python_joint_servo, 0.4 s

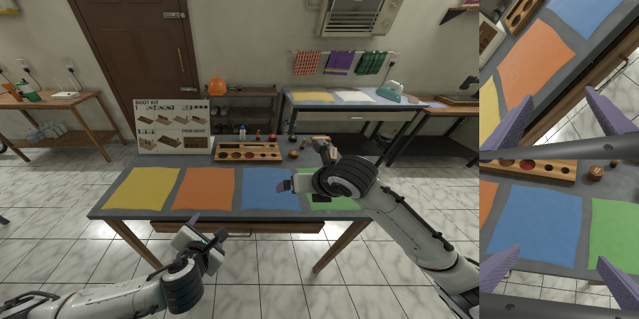R joints 34 36 -35 126 29 -101 47, 502 -200 957, 57 0 -82, 0 -100 0, 128. L joints 25 32 -72 129 -14 -93 35, 423 106 861, 75 3 -66, -39 -78 -49, 87. Torso joints 400. Base. Head 0 40. Camera 155 0 1378, 77 0 -64, 0 -100 0
right.servo_j([0.590, 0.624, -0.614, 2.196, 0.502, -1.766, 0.827])
right.gripper.move(0.128)
left.servo_j([0.434, 0.559, -1.261, 2.249, -0.252, -1.628, 0.616])
left.gripper.move(0.087)
torso.move(0.400)
base.move(0.000, 0.000, 0.000)
head.move(0.001, 0.699)

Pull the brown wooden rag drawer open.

right.servo_j([0.588, 0.625, -0.615, 2.195, 0.501, -1.763, 0.827])
left.servo_j([0.440, 0.550, -1.434, 2.131, -0.418, -1.524, 0.565])
left.gripper.move(0.075)
head.move(-0.001, 0.699)
